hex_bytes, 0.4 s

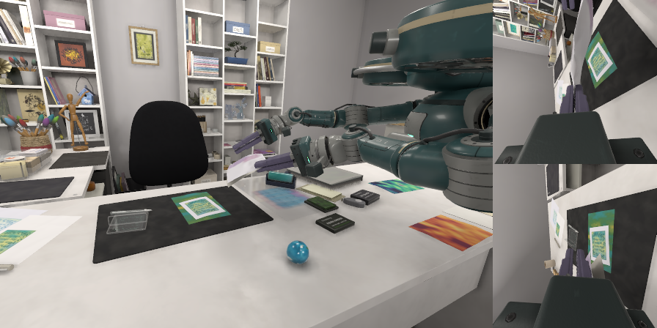R -25 171 805, -83 47 -30, 45 88 13, 5. L 41 169 593, -83 35 44, 45 89 13, 2. Camera 348, 1 27 96, 100 -3 0

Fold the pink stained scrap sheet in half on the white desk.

8198017FE800800800E75800800800800800800FFF
